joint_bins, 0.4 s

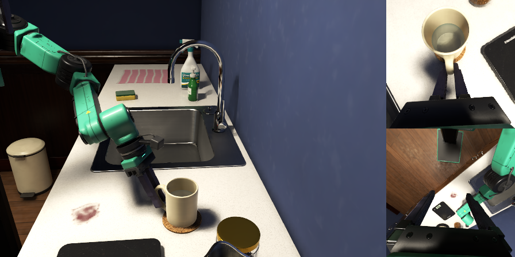R joints 124 9 -67 90 127 -114 97, 328 51 1351, 0 0 -100, 0 100 0, 80. L joints 66 20 -77 49 48 -62 -125, 680 222 953, 42 14 -90, 32 -95 0, 14. Torso joints 880. Camera 1134 -214 1460, -56 70 -44, 78 63 2

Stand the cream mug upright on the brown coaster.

128 128 128 127 128 128 128 255 130 123 128 118 132 129 123 165 128
